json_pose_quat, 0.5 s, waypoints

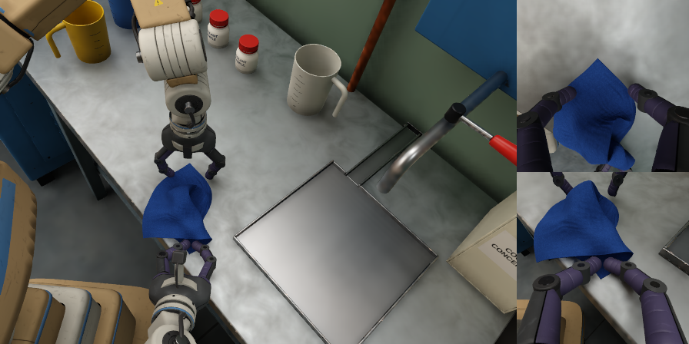R 345 164 812, 0 85 -52, 100 -1 0, 1, tips 0 -10 145, 0 8 146. L 322 313 821, -1 -1 -100, 100 7 -1, 59, tips 0 37 146, 0 -38 146. Camera 402 -98 1490, 7 54 -84, 99 5 12
{"right": {"position": [0.345, 0.164, 0.812], "rotation": [0.345, -0.619, -0.615, -0.346], "gripper": 0.001, "thumb": [0.000, -0.010, 0.145], "index": [0.000, 0.008, 0.146]}, "left": {"position": [0.322, 0.313, 0.821], "rotation": [0.001, -0.681, -0.733, 0.004], "gripper": 0.059, "thumb": [0.000, 0.037, 0.146], "index": [0.000, -0.038, 0.146]}}

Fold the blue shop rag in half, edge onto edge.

{"right": {"position": [0.345, 0.163, 0.810], "rotation": [0.343, -0.620, -0.616, -0.345], "gripper": 0.005, "thumb": [0.000, -0.011, 0.145], "index": [0.000, 0.009, 0.146]}, "left": {"position": [0.322, 0.303, 0.862], "gripper": 0.051, "thumb": [0.000, 0.034, 0.146], "index": [0.000, -0.034, 0.147]}}
